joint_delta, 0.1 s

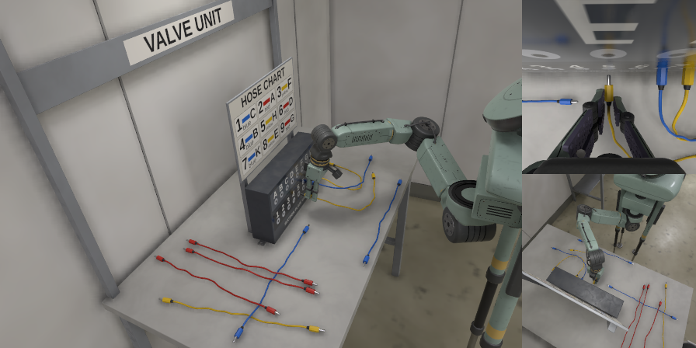R joints 62 107 -75 105 102 -91 47, 732 -51 89, 21 0 -98, -2 -100 0, 14. Torso joints 589. Base. Camera 267 990 934, 46 -70 -54, -87 -48 -11

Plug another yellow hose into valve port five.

R495501497494500497497487
